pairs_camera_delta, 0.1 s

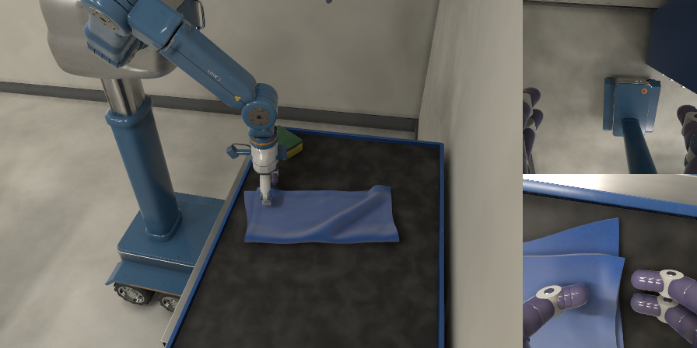R 18 40 1075, 8 74 67, 9 -68 73, 36, tips 0 -27 130, 12 26 131, -12 26 131. L 207 -536 1339, 8 74 67, -27 66 -70, 126, tips 0 75 145, 12 -74 147, -12 -74 147. Camera 766, -8 -74 -67

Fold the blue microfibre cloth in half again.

R: position x=+0 y=+2 z=+2 rotation rx=-0.1 ry=+0.1 rz=+0.0 grip=+1 thumb thumb_x=+0 thumb_y=+0 thumb_z=+1 index index_x=+0 index_y=+0 index_z=+0 middle middle_x=+0 middle_y=+0 middle_z=+0 | L: position x=+0 y=+0 z=+0 rotation rx=+0.0 ry=+0.0 rz=+0.0
